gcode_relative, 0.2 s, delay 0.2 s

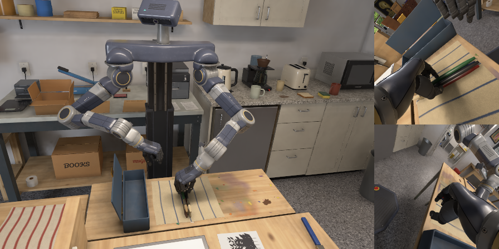R 314 -72 79, 0 13 -99, 2 99 13, 17, tips 15 25 124, 15 69 125, 6 43 74, -10 40 66, -21 39 60. L 485 32 40, 0 0 -100, 3 100 0, 13, tips 15 -27 124, 15 -65 125, 7 -45 62, -10 -43 56, -22 -42 51. Base. Camera 1335 -173 777, -87 21 -44, 21 98 5

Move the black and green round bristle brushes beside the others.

T1 G91 G1 X0.0 Y0.0 Z0.0 A0.0 B0.0 C0.0 S16.4
T2 G91 G1 X0.0 Y0.0 Z0.0 A0.0 B0.0 C0.0 S14.6
T2 M100 (thumb) -0.1 7.1 1.0
T2 M100 (index) -0.5 -7.2 1.1
